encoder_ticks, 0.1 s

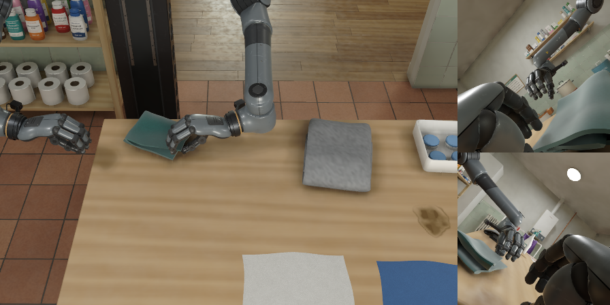R joints 39 26 -26 55 118 -69 -91, 618 -49 923, 7 66 -75, 8 75 66, 22, tips 17 27 123, 25 66 124, 6 66 124, -14 66 121. L joints 27 36 -17 58 124 -74 -98, 586 187 891, 17 -66 -73, -17 71 -68, 28, tips 17 -24 124, 25 -68 125, 6 -68 124, -14 -68 121. Torso joints 757. Camera 1507 310 1803, -70 0 -71, 0 100 0
2492,2341,1752,2676,3396,1268,1013,22,17,27,123,25,66,124,6,66,124,-14,66,121,2353,2453,1852,2703,3459,1210,934,28,17,-24,124,25,-68,125,6,-68,124,-14,-68,121,757

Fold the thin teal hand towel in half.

2493,2341,1752,2676,3396,1268,1012,23,17,27,123,25,66,124,6,66,124,-14,66,121,2348,2458,1853,2722,3460,1217,945,31,18,-22,124,25,-68,124,6,-68,124,-15,-68,121,757
